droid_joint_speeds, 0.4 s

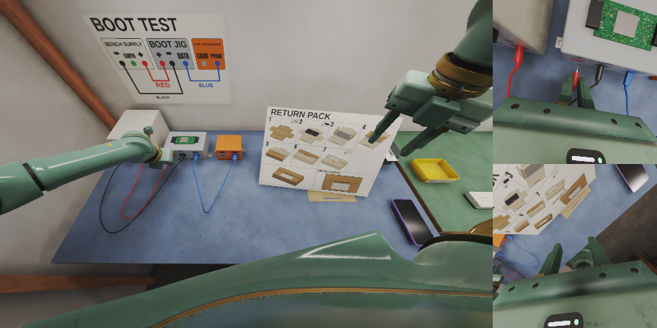R joints 130 88 -100 138 -120 134 -129, 277 -351 353, 0 0 -100, -74 -67 0, 50. L joints 75 36 -99 81 72 -57 61, 582 205 51, 40 -9 -91, -23 -97 0, 11. Torso joints 376. Base. Head -13 55. Camera 123 -16 601, 56 -13 -82, -22 -97 0

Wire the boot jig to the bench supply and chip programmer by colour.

[0.00, 0.00, 0.00, 0.00, 0.00, 0.00, 0.00, 0.55, 0.00, -0.02, 0.01, -0.05, 0.02, 0.02, -0.05, 1.00, 0.000, 0.000, 0.000, 0.000, 0.00, 0.00]
